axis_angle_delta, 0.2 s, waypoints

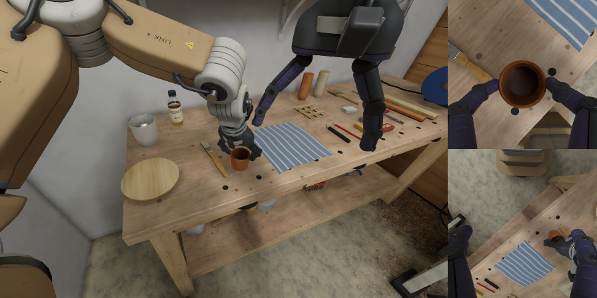R 347 14 319, 0 0 -100, 0 100 0, 126, tips 0 -74 146, 0 74 147. L 499 160 95, 41 0 -91, 1 -100 1, 56, tips 0 37 146, 0 -36 147. Camera 101 36 460, 70 31 -64, 41 -91 0

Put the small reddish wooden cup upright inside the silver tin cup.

right position: 0.0 -0.1 0.0; rotation: 0.62 -0.78 0.08 0.1
left position: 0.0 0.0 0.0; rotation: 0.28 -0.42 0.86 0.8; gripper: 4.1; thumb: 0.0 -0.7 -0.1; index: 0.0 1.0 -0.1
